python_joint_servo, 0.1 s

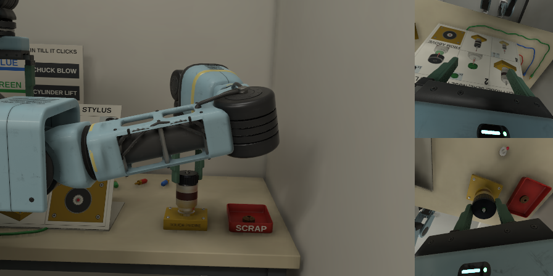R joints 29 101 10 114 105 -95 173, 384 -472 1018, 0 -1 -100, 54 -84 0, 50. L joints 154 2 -80 84 -54 102 -90, 360 -65 1196, 0 0 -100, 0 100 0, 110. Torso joints 389. Base. Camera -581 -514 1289, 98 0 -18, 0 -100 4
right.servo_j([0.501, 1.769, 0.179, 1.988, 1.825, -1.661, 3.012])
right.gripper.move(0.050)
left.servo_j([2.693, 0.026, -1.400, 1.464, -0.949, 1.786, -1.577])
left.gripper.move(0.110)
torso.move(0.389)
base.move(0.000, 0.000, 0.000)

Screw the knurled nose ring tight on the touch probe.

right.servo_j([0.500, 1.769, 0.179, 1.985, 1.824, -1.662, 3.000])
right.gripper.move(0.060)
left.servo_j([2.693, 0.025, -1.400, 1.463, -0.949, 1.786, -1.577])
